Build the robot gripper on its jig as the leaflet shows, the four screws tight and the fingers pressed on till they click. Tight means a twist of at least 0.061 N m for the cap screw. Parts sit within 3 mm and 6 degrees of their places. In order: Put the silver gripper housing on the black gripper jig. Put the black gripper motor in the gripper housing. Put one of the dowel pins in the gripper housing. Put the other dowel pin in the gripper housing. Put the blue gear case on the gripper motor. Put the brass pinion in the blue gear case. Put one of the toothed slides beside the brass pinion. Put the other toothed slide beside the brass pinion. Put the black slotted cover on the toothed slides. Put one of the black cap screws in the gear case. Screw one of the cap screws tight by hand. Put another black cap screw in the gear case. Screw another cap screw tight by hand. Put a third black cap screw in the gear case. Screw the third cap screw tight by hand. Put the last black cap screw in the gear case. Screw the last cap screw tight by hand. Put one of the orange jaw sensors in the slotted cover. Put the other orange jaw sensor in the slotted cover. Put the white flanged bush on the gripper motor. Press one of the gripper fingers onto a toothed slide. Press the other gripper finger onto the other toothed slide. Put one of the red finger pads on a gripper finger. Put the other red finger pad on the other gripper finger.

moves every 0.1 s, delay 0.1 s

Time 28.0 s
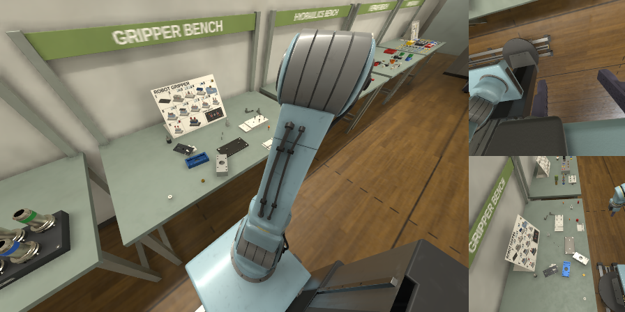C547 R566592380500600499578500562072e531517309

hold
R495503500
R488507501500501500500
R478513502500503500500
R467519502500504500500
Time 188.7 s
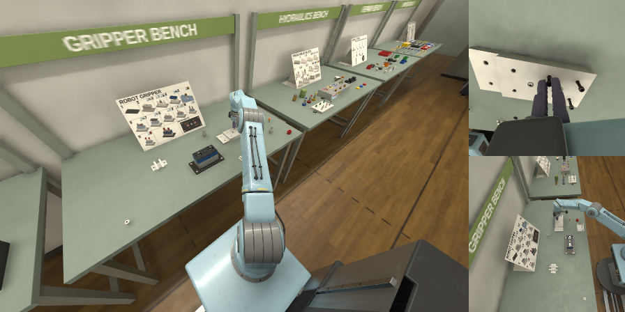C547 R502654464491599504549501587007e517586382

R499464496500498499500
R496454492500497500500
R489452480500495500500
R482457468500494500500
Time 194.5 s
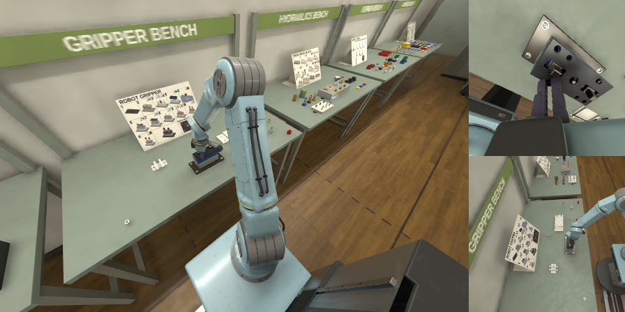C547 R461643387490599500508501600007e504533343

R498500498500488495505
R498500499500486493500
R501500501501491493483
R500501501500516496500
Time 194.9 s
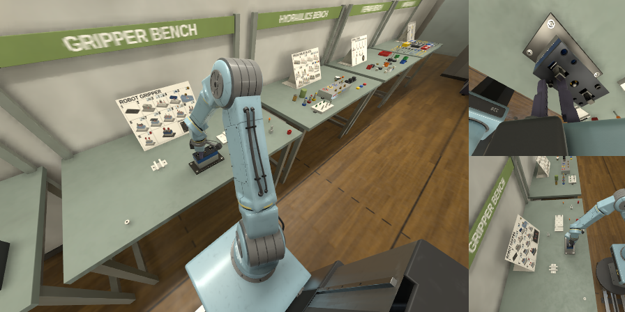C547 R461643386497600499494501600012e502534343

R499500500500544499500
R499500500500557500500
R499500500500559500500
R499500500499559500500
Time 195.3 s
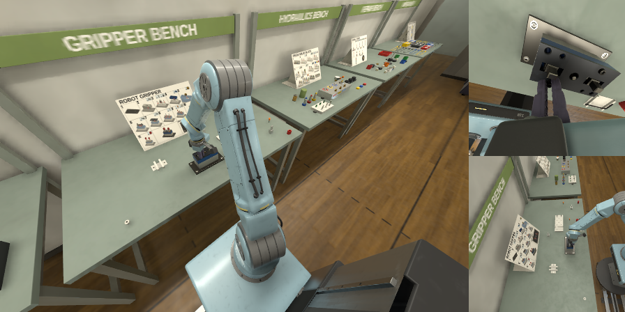C547 R460643387500600500543500590007e496533340

R499500500499559500500
R499500500499559500500
R499500500499552500514
R499500498500510500504
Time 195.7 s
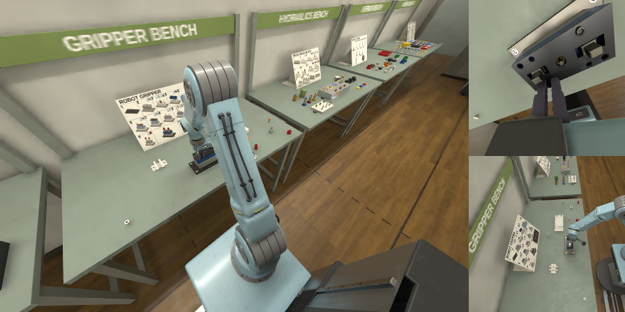C547 R460643387501600500597499523007e489533336

R499500498500466500500
R501500499500445500500
R501500498500441500500
R501500497500441500500
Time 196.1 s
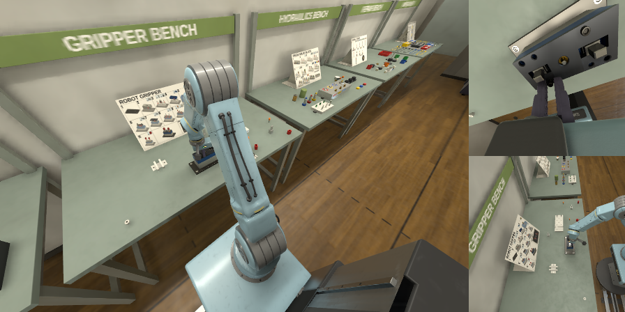C547 R460643387500600500587500549011e491533337

R502500499500441500500
R503500500500441500500
R502500501500449500489
R500500501500491500500
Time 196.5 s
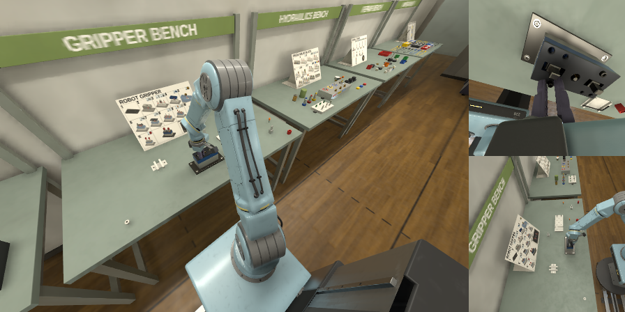C547 R461643386500600500517500599011e498534341

R499500500500535500500
R498500500500556500500
R498500501500559500500
R498500502500559500500
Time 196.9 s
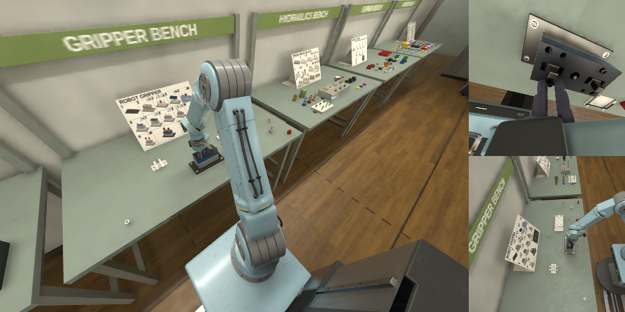C547 R460643386500600500544500590010e496533340

R498500501500558500500
R498500501500558500500
R499500501500551500505
R498500500500510500500
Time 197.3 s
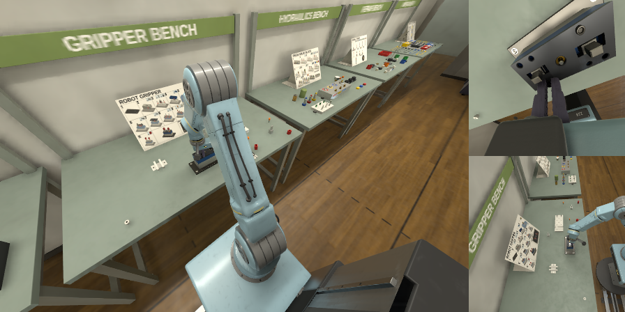C547 R460643387501600500597499523006e488533336

R499500498499465500500
R501500498499445500500
R501500498500441500500
R502500498501441500500
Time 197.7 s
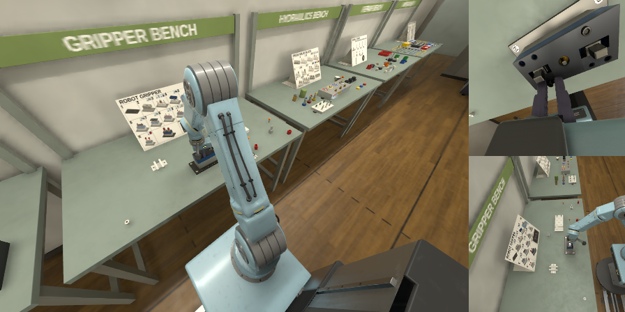C547 R460643387501600499587500549012e490533337

R503500498500442500500
R503499500500441500500
R502500501500449500488
R500500501500491500500
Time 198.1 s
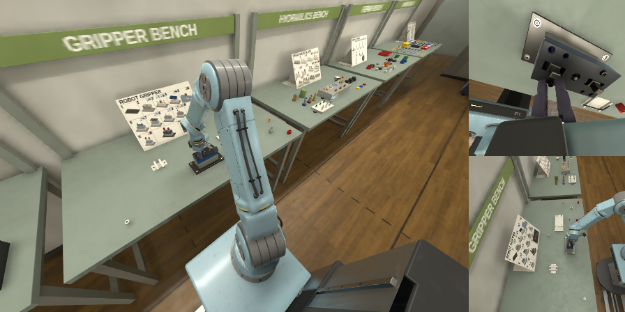C547 R461643386500600500517500599012e498534341

R499500500500535500500
R498500500500555500500e487498493
R498500501500560500500
R498500501500559500500
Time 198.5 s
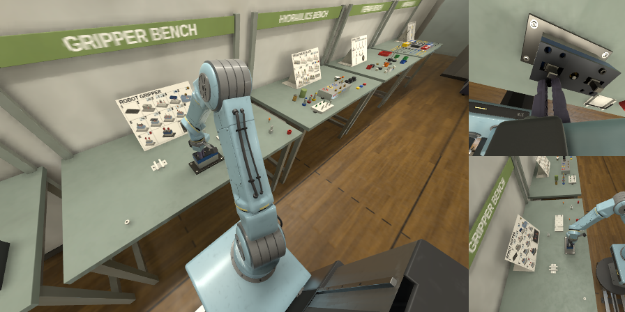C547 R460643386500600500543500590007e496533340

R498500501500559500500
R499500501500559500500
R499500501500550500514
R499500500500509500504
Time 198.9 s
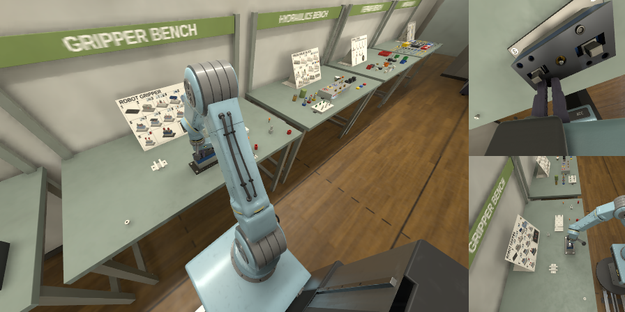C547 R460643387501600500597499523007e489533336

R498500498500465500500
R501500498500445500500
R501500498500441500500
R502500498500442500500
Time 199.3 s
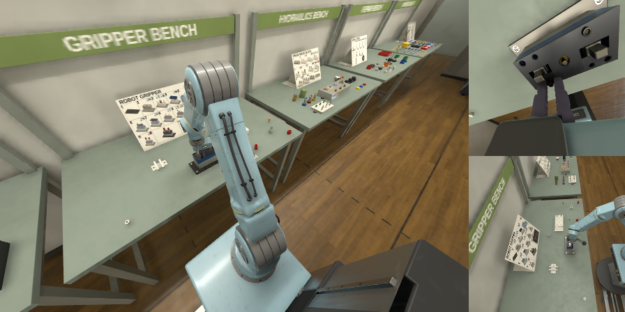C547 R460643387501600500587500549011e491533337

R502500498500441500500
R503500499500441500500
R502500501500449500489
R501500501500490500500
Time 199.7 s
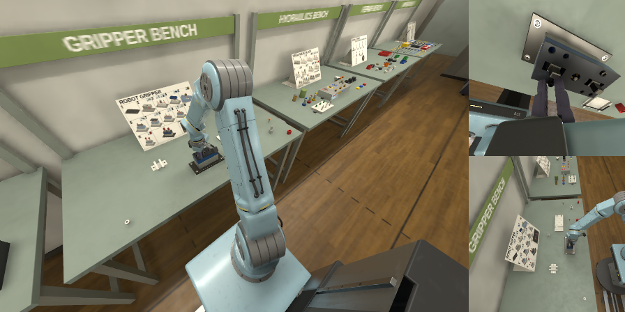C547 R460643386500600500517500599011e498534341

R499500500500535500500
R498500500500556500500
R498500500500560500500
R498500501500560500500
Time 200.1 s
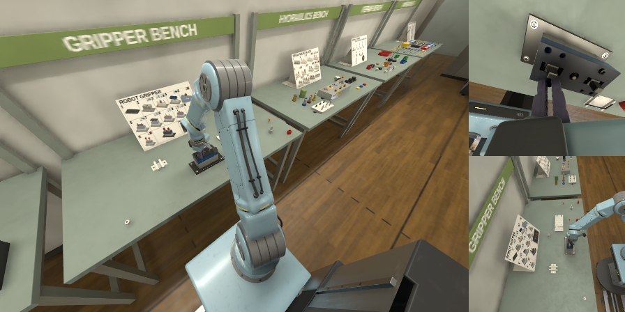C547 R460643386500600500543500590007e496533340

R498500501500561500500
R499500501500560500500
R499500501500555500500
R499500500500535500500
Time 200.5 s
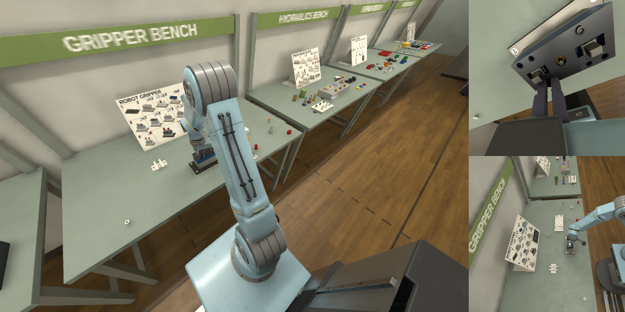C547 R460643387501600500597499523006e488533336

hold
hold
hold
R498500498499475501515
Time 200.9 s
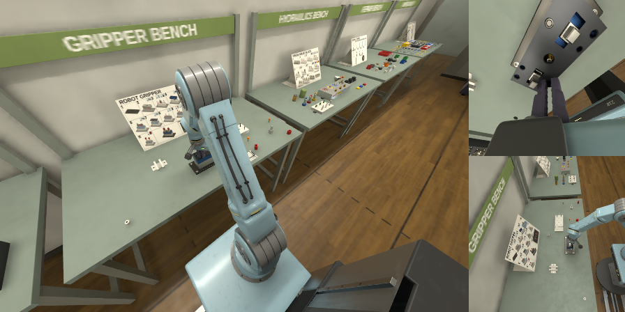C547 R460643387501600500600499493006e485534335

R498500497499451501505
R500500498500441500500
R501500498500441500500
R502500498500441500500
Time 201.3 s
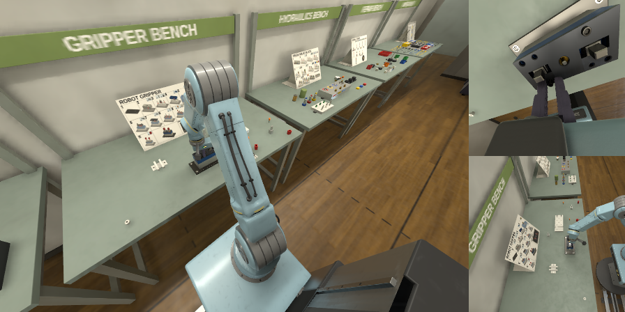C547 R460643387500600499587500549012e490533337

R502500498500442500500
R502500500500442501500
R502500501500450501488
R501500501500491500500
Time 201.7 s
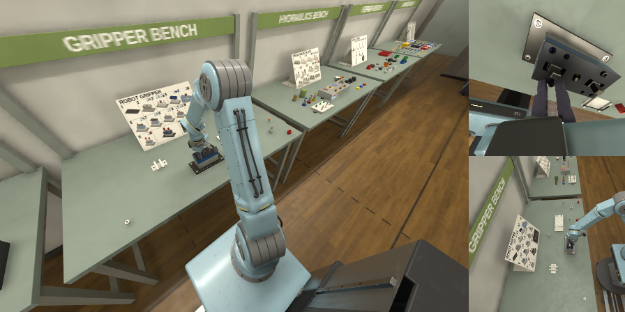C547 R460643386500600499516501599012e498534342

R499500500500535500500
R498500500500555500500
R498500500500560500500
R498500501500560500500
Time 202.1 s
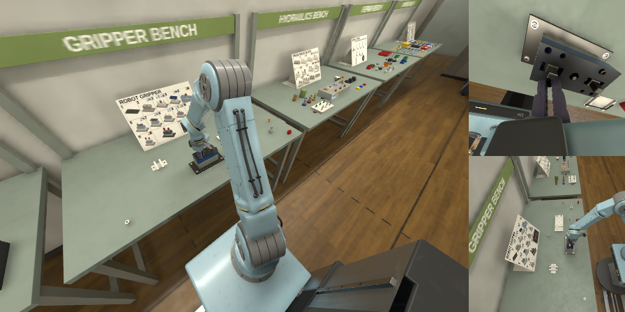C547 R460643386500600499543501590007e496534340

R499500501500560500500
R499500501499559500500
R499500501499550500514
R498500499499510500504e499501500
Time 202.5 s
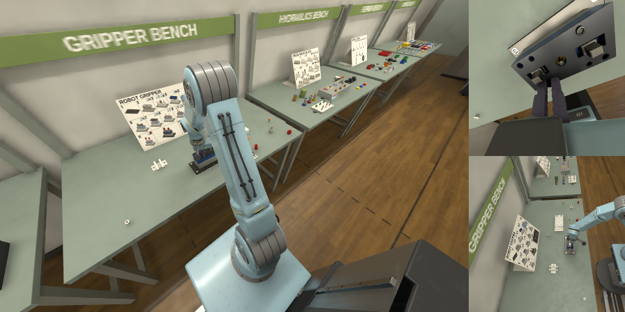C547 R460643387500600500597500523007e488533336

R499500498500466500500
R502500498500445500500
R501500497500441500500
R501500498500441500500
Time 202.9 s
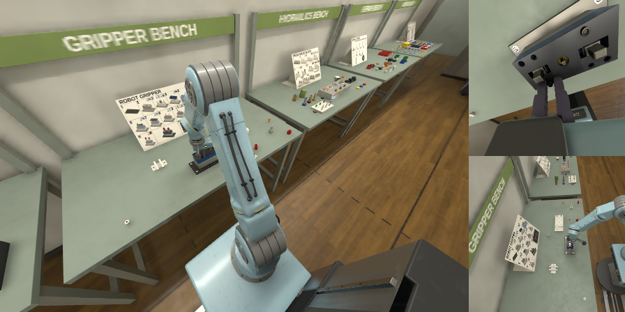C547 R460643387500600499587500549011e491533338

R502500499500441500500
R502500500501441500500
R502500501501450500489
R501500501500491500500
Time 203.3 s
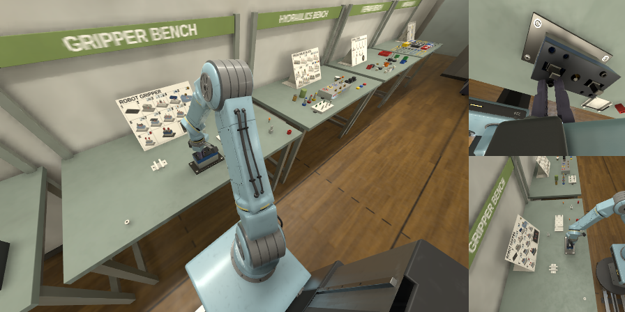C547 R460643386500600499516500599011e498534341

R499500500499535501500
R498500500500556500500
R498500500500560500500
R499500500500559500500
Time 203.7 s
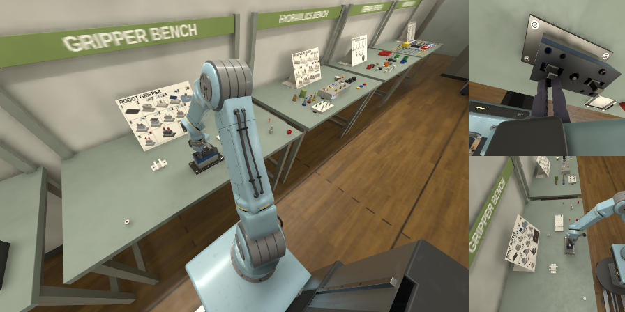C547 R460643386500600499543500590007e496534340

R499500501499559500500
R499500501499560500500
R499500500499552500515
R499500499499511500504
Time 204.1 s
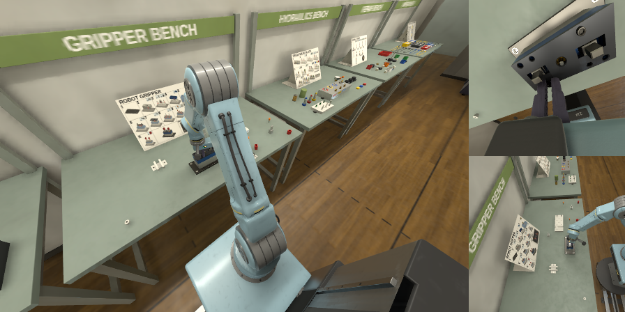C547 R460643387500600500597500524007e489533336

R499500498500465500500
R501500499500445500500
R501500497500441500500
R501500498500441500500
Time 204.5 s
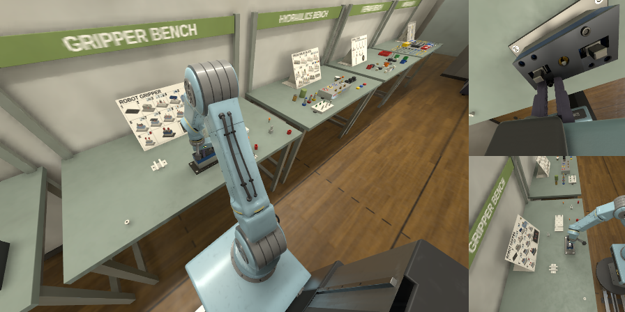C547 R460643387500600499587500549011e491533337

R502499499500441500500
R502500500500441500500
R502500500501449501489
R501500501500490501500e507500503
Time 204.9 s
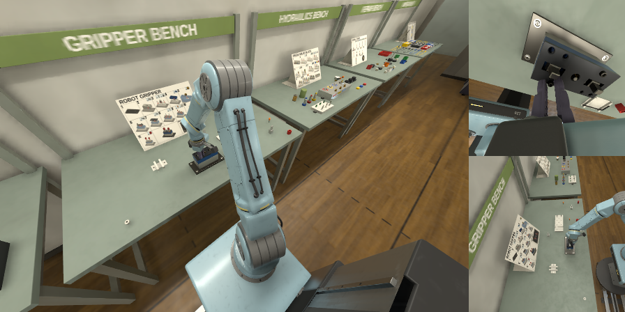C547 R460643386501600499517501599011e498534341

R499500500500535500500
R498500500500556499500
R498500500500559500500
R499500500500560500500
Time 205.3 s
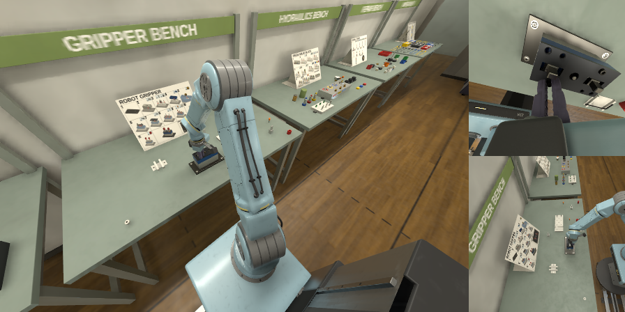C547 R460643386500600500543500590007e496533340

R499500501499560500500
R499500501499560500500
R499500500499552500514
R498500499499509500505
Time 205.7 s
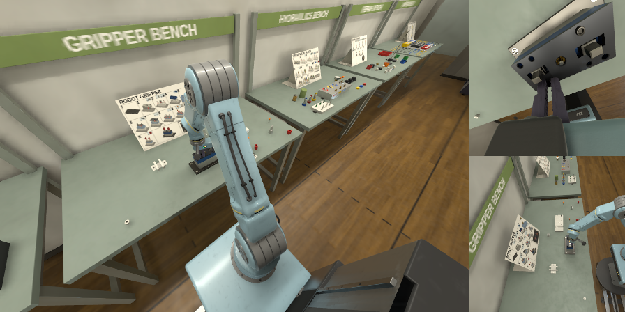C547 R460643387500600500597500523006e489533336

R499500498500465500500
R501500498500445500500
R501500498500441500500
R502500499500441500500
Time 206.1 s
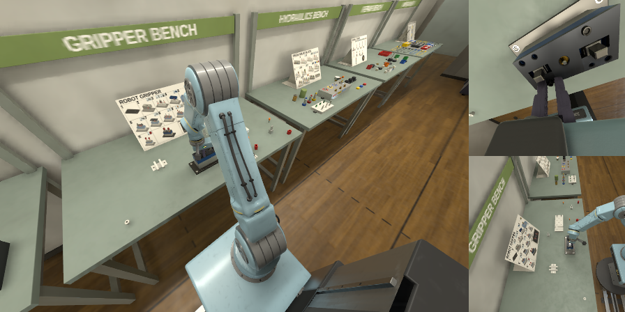C547 R460643386500600499587500549012e491533337

R502500499500442500500
R502500499500441500500
R502500500500449501488
R501500501500491501500
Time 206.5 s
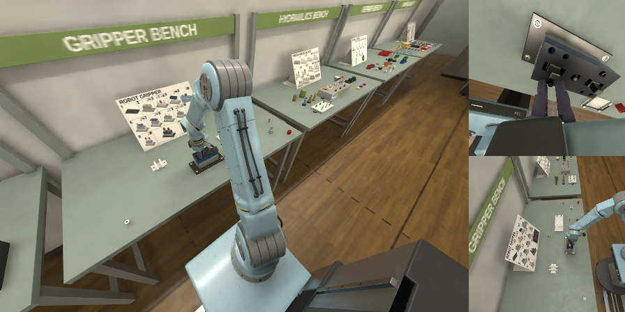C547 R460643386501600499516501599012e498534341

R499500501500535500500
R498500500500556500500
R498500501500559500500
R498500501500559499500
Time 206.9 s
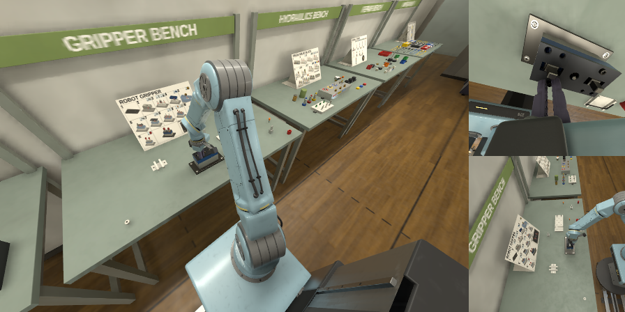C547 R460643386500600499543501590007e496533340

R498500501500559499500
R499500501500558500500
R499500501499550500514
R499500499499509500504e500501501
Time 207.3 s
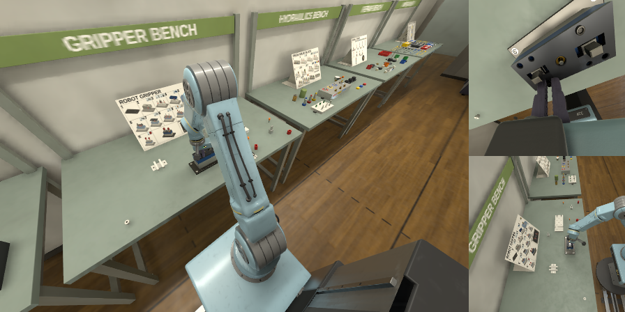C547 R460643387500600500597500523007e488533336

R498500498500465500500
R501500498500445500500
R501500498500441500500
R502500498500441500500
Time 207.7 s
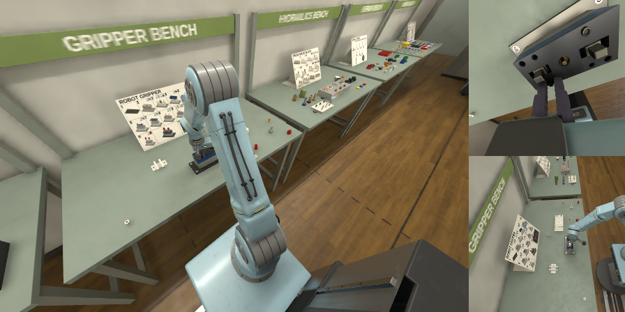C547 R460643387501600499587500549011e491533338

R502500499500441501500
R502500500500442501500
R503500501500445500500
R502500500500467500500
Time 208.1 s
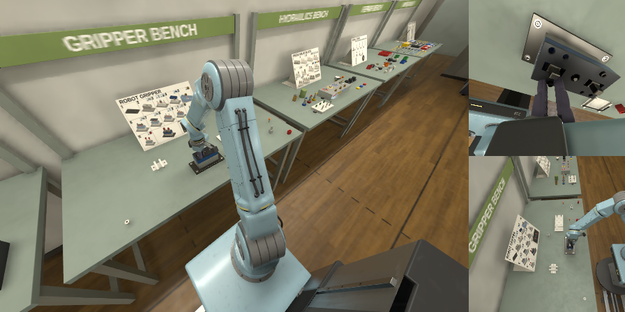C547 R460643386500600499516501599011e499534342

R501500500500488500500
R500500500
hold
R500500500500505500489
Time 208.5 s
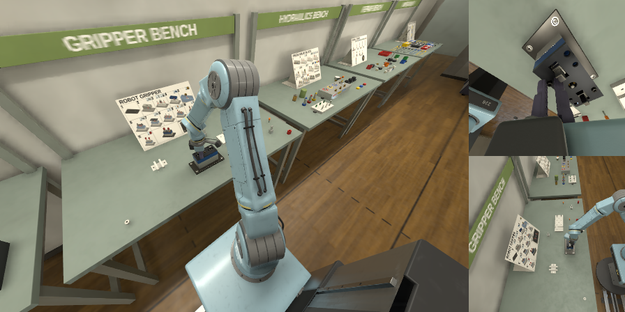C547 R461643386500600499486501599011e501534343

R499500500500525500500
R498500500500547500500
R498500501500557500500
R498500501500559500500
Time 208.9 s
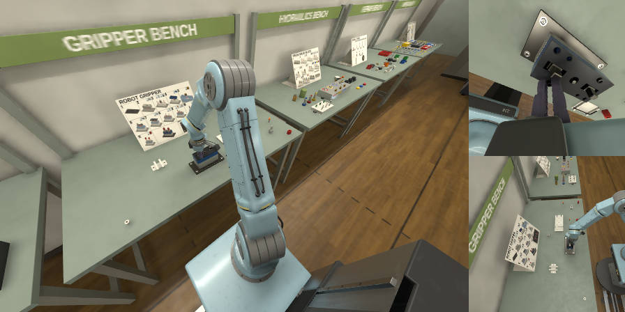C547 R461643386500600499522501597007e498534341

R498500501500559500500
R498500501500559500500
R498500501500558499500
R499500501500550499515
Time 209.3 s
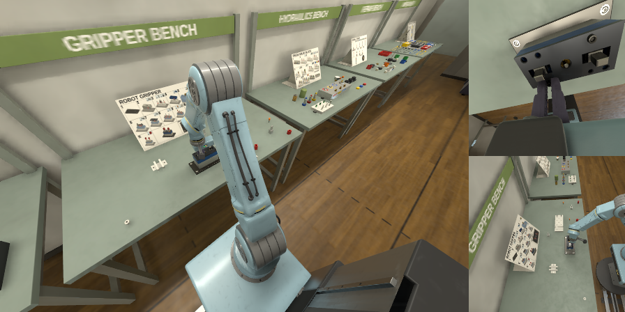C547 R460643387500600500590500543006e491533337

R498500500500509500505
R499500498500465500500
R501500498500445500500
R501500498500441500500
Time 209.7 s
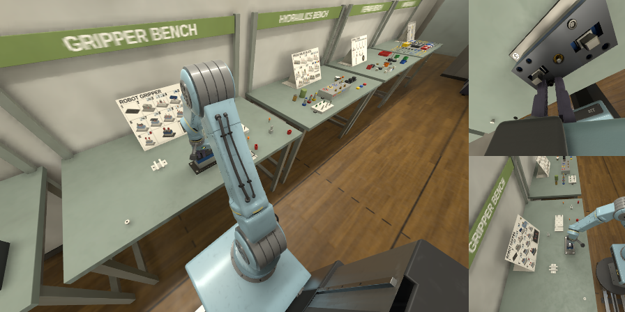C547 R459643387501600500596499528012e489533336

R502500498500440500500
R503500498500442500500
R503499500500442500500
R502500501500450500488
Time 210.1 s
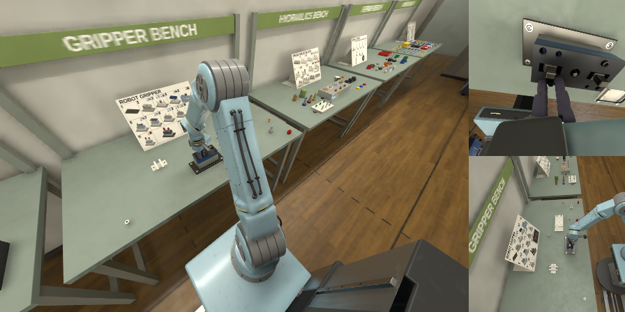C547 R460643386500600500538500593012e496533340

R500500501500490500500
R499500500500535500500
R498500501500555500500
R498500501500559500500
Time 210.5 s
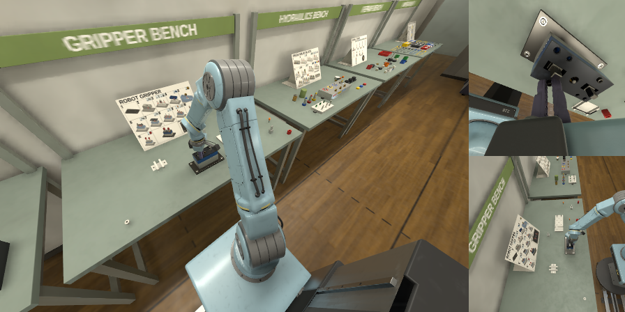C547 R461643386500600500522500597007e498534341

R498500501500559500500
R498500501500559500500e486500493
R499500501500559500500
R499500501500550500515
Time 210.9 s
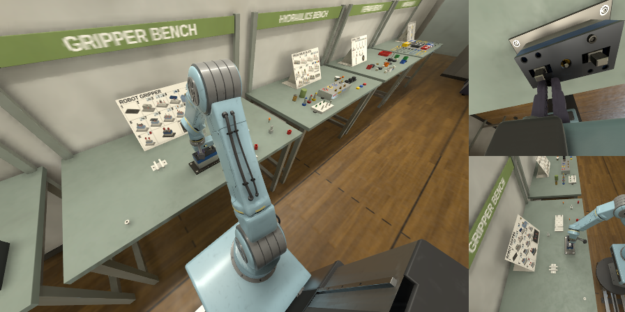C547 R460643387500600500590500543007e491533337

R499500500499509500504
R499500499499465500500
R501500498500446500500
R501500497501441500500
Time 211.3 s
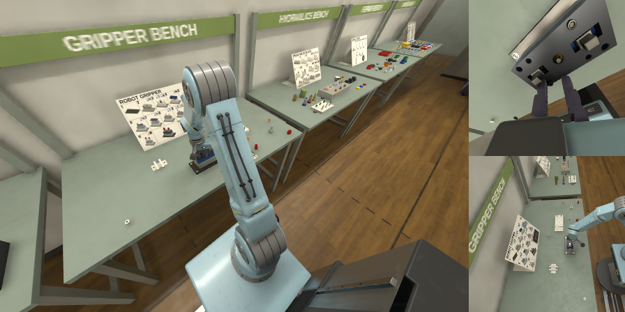C547 R459643387500600499596500528022e489533337

R502500498500441500500
R502500499500441500500
R502500500500442500500
R502500500500450500489
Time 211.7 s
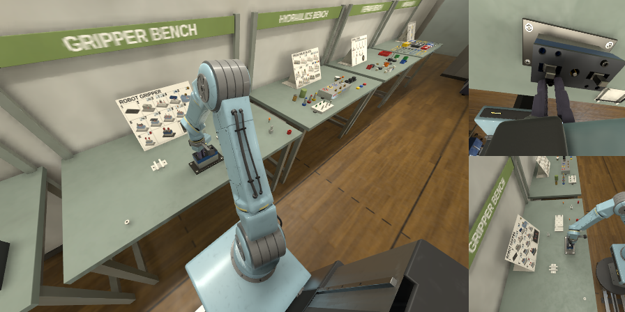C547 R460643386501600499538500592011e497534341

R501500501500491501500
R499500500500535501500
R499500500500556500500
R499500500500559499500
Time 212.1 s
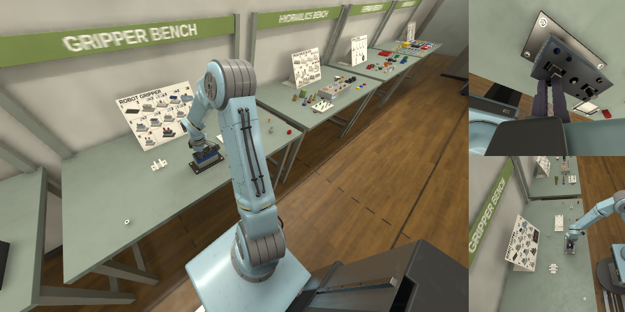C547 R460643386500600500523500597007e498534341

R499500500499560500500
R499500501499560500500
R499500501499560500500
R499500501499552499515
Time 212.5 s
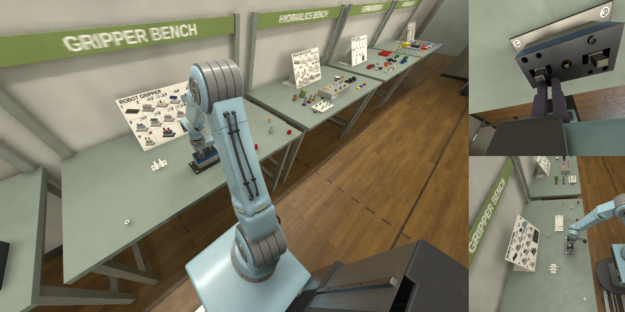C547 R460643387500600500589500545007e491533337

R499500499500510499504
R499500498500466500500
R501500498500445500500
R501500498500441500500
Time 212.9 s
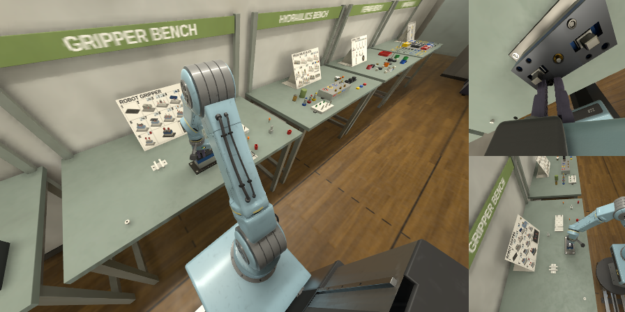C547 R460643387501600500596499528011e489533337

R501500497500441500500
R502500499500442500500
R502500500500441500500
R503500501500449500489
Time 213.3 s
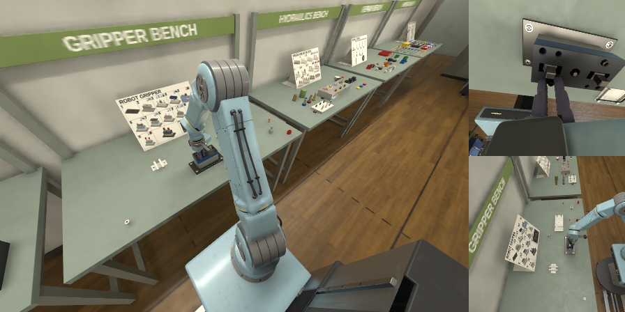C547 R460643386501600500539500592011e496533340

R501500501500491500500
R499500500500535501500
R498500500500555500500
R498500500500559500500
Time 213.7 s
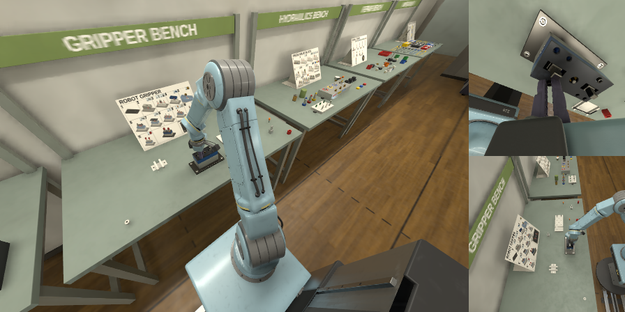C547 R461643386500600500522500597007e498534341

R498500501500560500500
R498500501499560500500
R499500501499559500500
R499500501500551500514
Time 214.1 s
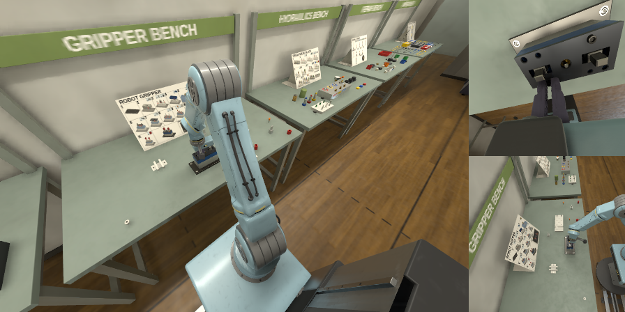C547 R460643387500600500590500544006e490533337

R498500499500510500505
R498500498499465500500
R501500499500445500500e520500511
R501500498500441500500
